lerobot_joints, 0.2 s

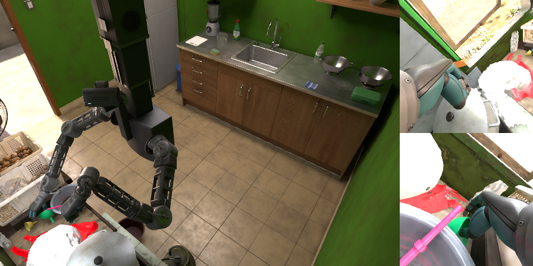R joints 55 43 -93 65 5 -11 79, 664 -287 63, 26 7 -96, 94 22 27, 35, tips 15 22 124, 24 72 125, 7 71 125, -10 40 66. L joints 60 42 -28 117 55 -108 36, 524 226 528, 0 1 -100, -99 14 0, 0, tips 21 -44 80, 18 -45 124, 7 -43 74, -10 -40 66. Torso joints 384. Base. Camera 569 1020 1575, -52 -51 -69, -70 71 0
{"right_j1.pos": 54.9, "right_j2.pos": 42.6, "right_j3.pos": -92.5, "right_j4.pos": 65.1, "right_j5.pos": 4.8, "right_j6.pos": -11.3, "right_j7.pos": 79.5, "right_grip.pos": 36, "right_thumb_x.pos": 14.6, "right_thumb_y.pos": 21.9, "right_thumb_z.pos": 124.2, "right_index_x.pos": 23.5, "right_index_y.pos": 71.8, "right_index_z.pos": 124.9, "right_middle_x.pos": 6.5, "right_middle_y.pos": 71.4, "right_middle_z.pos": 125.2, "right_ring_x.pos": -10.1, "right_ring_y.pos": 40.1, "right_ring_z.pos": 66.0, "left_j1.pos": 60.2, "left_j2.pos": 42.3, "left_j3.pos": -28.3, "left_j4.pos": 116.5, "left_j5.pos": 54.8, "left_j6.pos": -107.7, "left_j7.pos": 35.7, "left_grip.pos": 0, "left_thumb_x.pos": 21.1, "left_thumb_y.pos": -43.9, "left_thumb_z.pos": 80.3, "left_index_x.pos": 17.7, "left_index_y.pos": -45.4, "left_index_z.pos": 123.6, "left_middle_x.pos": 6.6, "left_middle_y.pos": -43.4, "left_middle_z.pos": 74.1, "left_ring_x.pos": -10.1, "left_ring_y.pos": -40.0, "left_ring_z.pos": 66.0, "t1.pos": 384.3, "forward.pos": 0.0, "left.pos": 0.0, "turn_left.pos": 0.0}

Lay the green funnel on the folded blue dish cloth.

{"right_j1.pos": 54.9, "right_j2.pos": 42.6, "right_j3.pos": -92.4, "right_j4.pos": 65.2, "right_j5.pos": 4.7, "right_j6.pos": -11.4, "right_j7.pos": 79.5, "right_grip.pos": 34, "right_thumb_x.pos": 14.7, "right_thumb_y.pos": 24.3, "right_thumb_z.pos": 124.2, "right_index_x.pos": 23.5, "right_index_y.pos": 70.3, "right_index_z.pos": 124.9, "right_middle_x.pos": 6.5, "right_middle_y.pos": 69.0, "right_middle_z.pos": 125.2, "right_ring_x.pos": -10.1, "right_ring_y.pos": 40.0, "right_ring_z.pos": 65.8, "left_j1.pos": 60.2, "left_j2.pos": 42.3, "left_j3.pos": -28.3, "left_j4.pos": 116.5, "left_j5.pos": 54.8, "left_j6.pos": -107.7, "left_j7.pos": 35.7, "left_grip.pos": 0, "left_thumb_x.pos": 21.1, "left_thumb_y.pos": -44.5, "left_thumb_z.pos": 80.3, "left_index_x.pos": 17.4, "left_index_y.pos": -47.3, "left_index_z.pos": 124.0, "left_middle_x.pos": 6.6, "left_middle_y.pos": -43.4, "left_middle_z.pos": 74.0, "left_ring_x.pos": -10.1, "left_ring_y.pos": -40.0, "left_ring_z.pos": 65.9, "t1.pos": 384.3, "forward.pos": 0.1, "left.pos": 0.0, "turn_left.pos": 0.0}
